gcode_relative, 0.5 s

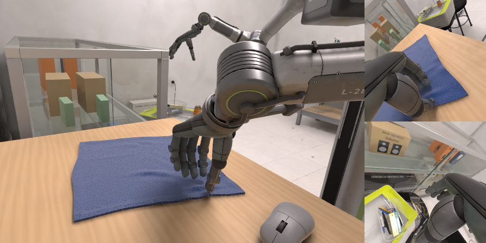R 687 -494 478, 0 0 -100, 100 0 0, 114, tips 18 -13 147, 25 124 148, 5 125 149, -15 125 145, -33 123 122. L 407 528 319, 2 -3 -100, -53 85 -4, 30, tips 18 -32 148, 25 -79 149, 5 -79 149, -15 -81 144, -33 -82 130. Camera 371 958 577, 19 -93 -32, -98 -22 5

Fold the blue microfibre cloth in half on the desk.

T2 G91 G1 X0.8 Y0.2 Z-8.9 A0.0 B0.0 C0.0 S29.9
